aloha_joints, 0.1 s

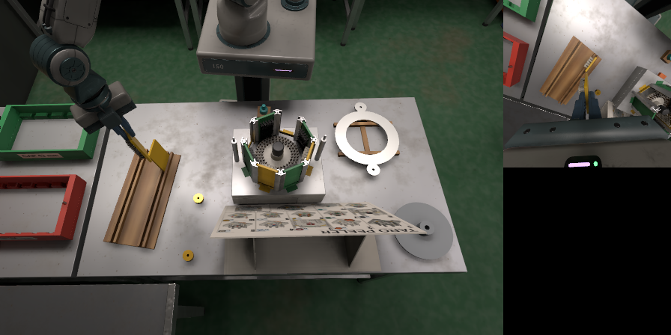R joints 31 27 1 106 6 50 106, 486 -221 258, 1 11 -99, -64 77 7, 5. Torso joints 596. Base. Camera 826 125 848, -42 -7 -90, -11 99 -3
[0.540, 0.468, 0.022, 1.842, 0.112, 0.878, 1.854, 0.04, 0.596, 0.000, 0.000, 0.000]

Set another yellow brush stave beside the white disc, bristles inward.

[0.530, 0.346, 0.111, 1.941, 0.058, 0.895, 1.579, 0.00, 0.596, 0.000, 0.000, 0.000]
